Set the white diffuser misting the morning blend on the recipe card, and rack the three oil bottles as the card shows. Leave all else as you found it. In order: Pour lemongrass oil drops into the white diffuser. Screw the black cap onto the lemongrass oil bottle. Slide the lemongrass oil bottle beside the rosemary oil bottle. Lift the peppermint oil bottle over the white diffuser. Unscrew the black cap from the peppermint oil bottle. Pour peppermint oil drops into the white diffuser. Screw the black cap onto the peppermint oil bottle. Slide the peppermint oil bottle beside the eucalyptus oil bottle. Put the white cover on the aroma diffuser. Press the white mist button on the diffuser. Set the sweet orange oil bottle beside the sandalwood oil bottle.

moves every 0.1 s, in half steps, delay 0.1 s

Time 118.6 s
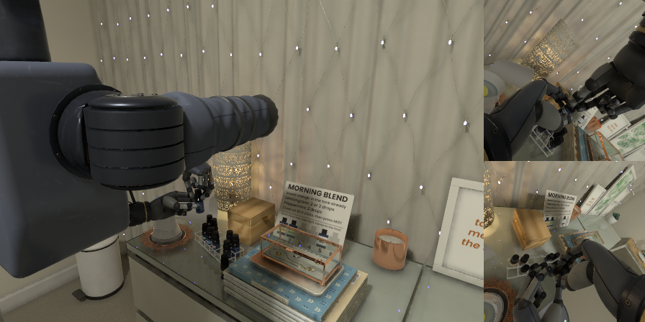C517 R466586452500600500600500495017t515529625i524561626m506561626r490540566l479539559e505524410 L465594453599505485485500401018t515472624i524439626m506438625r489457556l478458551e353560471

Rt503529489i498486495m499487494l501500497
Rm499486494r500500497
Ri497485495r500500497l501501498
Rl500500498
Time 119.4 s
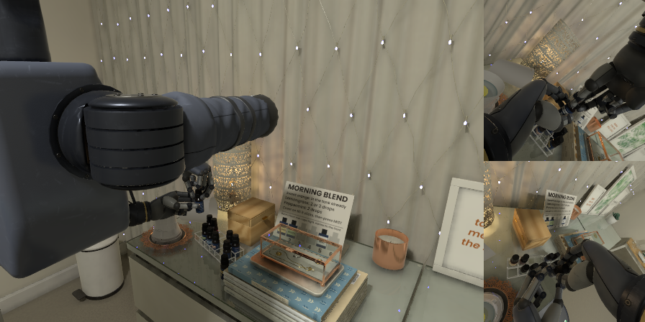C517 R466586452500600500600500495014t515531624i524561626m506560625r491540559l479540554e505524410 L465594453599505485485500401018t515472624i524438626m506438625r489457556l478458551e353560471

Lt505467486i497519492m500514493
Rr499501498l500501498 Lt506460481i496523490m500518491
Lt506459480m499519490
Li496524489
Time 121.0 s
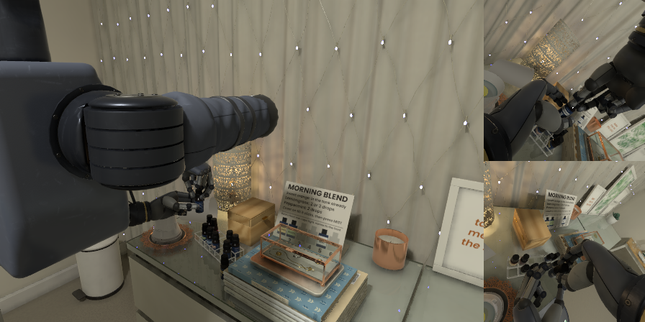C517 R466586452500600500600500495013t516532624i524561626m506559625r490543556l478542551e505524410 L465594453599505485485500401036t515480625i517429626m502430625r490458558l478459553e353560471

Lt500502500i504496500m503496500r500501504l501500503
Li504499500m502499500r500500504l500500503
Lr500500502l500500502
Lr500500502
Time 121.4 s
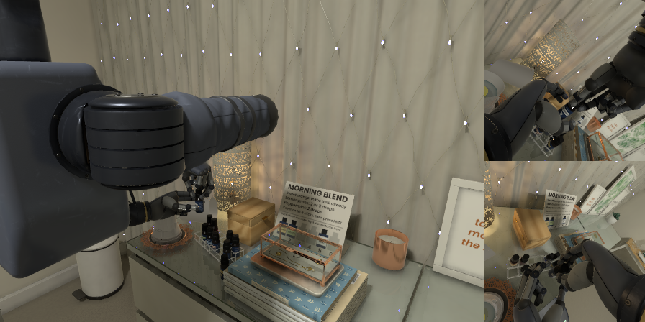C517 R466586452500600500600500495013t516532624i524561626m506559625r490543556l478542551e505524410 L465594453599505485485500401046t515484624i522423626m505423625r490459563l478460557e353560471

L498500500r500500502
L492498501r500500502l501500501
L479498502
L467498504r500501501
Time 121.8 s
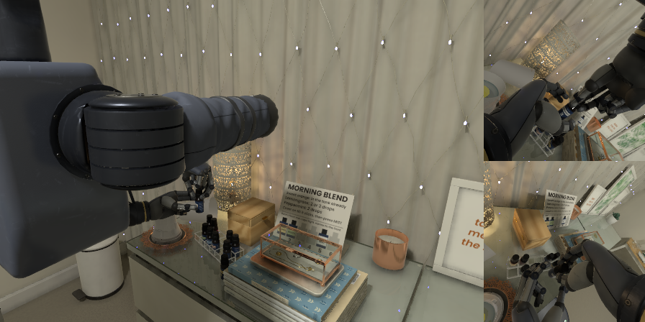C517 R466586452500600500600500495013t516532624i524561626m506559625r490543556l478542551e505524410 L463594453599505485485500401046t515484625i523423626m506423625r490459565l478460559e352560471

L460498507l500501501
L460498507
L475498504
hold
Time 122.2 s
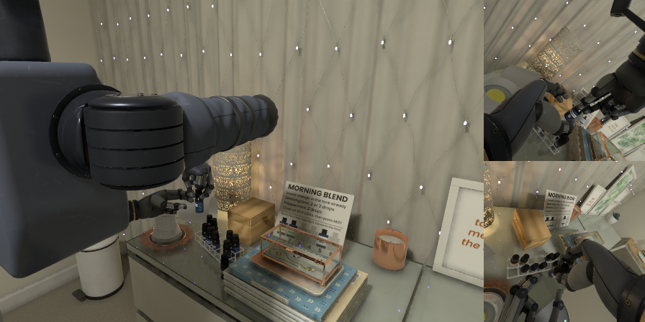C517 R466586452500600500600500495013t516532624i524561626m506559625r490543556l478542551e505524410 L455593454599505485485500401046t515484625i523423626m506423625r490460566l478461560e345557470

L500500500
Ri497487495m500493497
hold
hold
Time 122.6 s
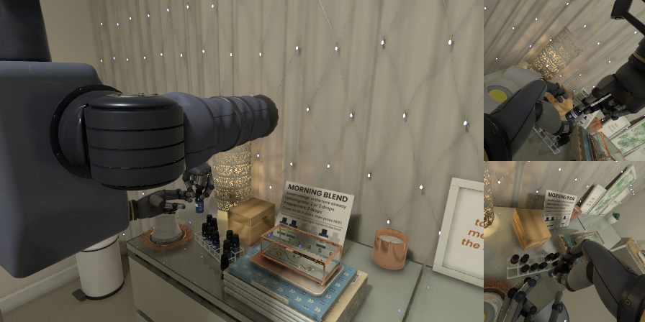C517 R466586452500600500600500495013t516532624i524561626m506559625r490543556l478542551e505524410 L455593454599505485485500401046t515484625i523423626m506423625r490460566l478461560e344556470

Lt500503500i500495500m500498500r500500501
Lt500511501i500486501m500491501r500502512l501501504
Lt500521500i499479500m499481501r499492537l501499526
Lt500524498i498480499m498475500r497456553l497476546
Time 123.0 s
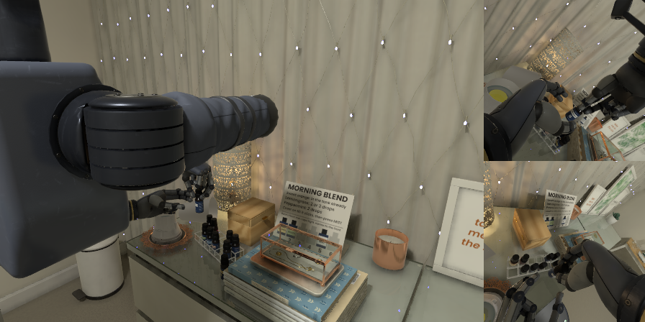C517 R466586452500600500600500495013t516531624i524561625m506559625r490543556l478542551e505524410 L455593454599505485485500401060t515491625i523414627m506417626r490462574l479462562e344556470

Lt500518498m498480499r498439542l492441539
Li499492498r499448518l492438516
Lm500496499r500473501l496462498
Lr500486498l500486495
